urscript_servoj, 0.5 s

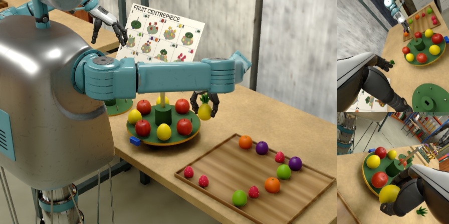R joints 89 40 -106 71 133 -65 -88, 490 -208 998, -1 0 -100, -24 97 0, 42, tips 15 17 124, 21 74 125, 4 74 125. L joints 63 58 -44 108 90 -77 -15, 459 240 1142, 0 0 -100, -53 85 0, 96, tips 15 12 123, 21 -106 124, 4 -106 125. Torso joints 406. Base. Camera -697 -1176 1897, 62 60 -51, 69 -73 -2
servoj([1.5616, 0.7063, -1.8526, 1.2385, 2.3190, -1.1426, -1.5444]) # right
rq_move(143) # right
set_thumb([0.015, 0.017, 0.124]) # right
set_index([0.021, 0.074, 0.125]) # right
set_middle([0.004, 0.074, 0.125]) # right
servoj([1.0938, 1.0201, -0.7634, 1.8912, 1.5738, -1.3409, -0.2685]) # left
rq_move(0) # left
set_thumb([0.015, 0.012, 0.123]) # left
set_index([0.021, -0.106, 0.124]) # left
set_middle([0.004, -0.106, 0.125]) # left
set_torso([0.406])
set_base([0.000, 0.000, 0.0000])

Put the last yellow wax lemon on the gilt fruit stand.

servoj([1.5019, 0.4338, -1.8072, 0.9957, 2.3136, -1.2164, -1.6171]) # right
rq_move(183) # right
set_thumb([0.017, 0.043, 0.118]) # right
set_index([0.020, 0.057, 0.121]) # right
set_middle([0.005, 0.065, 0.122]) # right
servoj([1.0965, 1.0192, -0.7628, 1.8921, 1.5747, -1.3431, -0.2662]) # left
set_torso([0.405])
